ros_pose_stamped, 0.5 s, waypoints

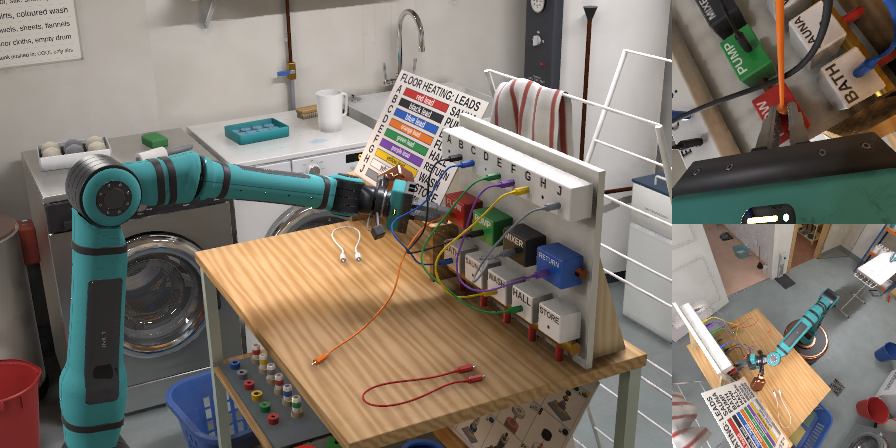R 846 -169 194, 72 -67 -19, 6 33 -94, 13. Camera -379 -1627 932, 50 78 -37, 83 -56 -4
pose: {position: {x: 0.8456, y: -0.1694, z: 0.1942}, orientation: {x: -0.204, y: 0.745, z: -0.540, w: 0.335}}
gripper: {position: 0.0127}

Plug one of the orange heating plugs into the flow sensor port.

pose: {position: {x: 0.8474, y: -0.1694, z: 0.1936}, orientation: {x: -0.208, y: 0.744, z: -0.538, w: 0.337}}
gripper: {position: 0.0320}
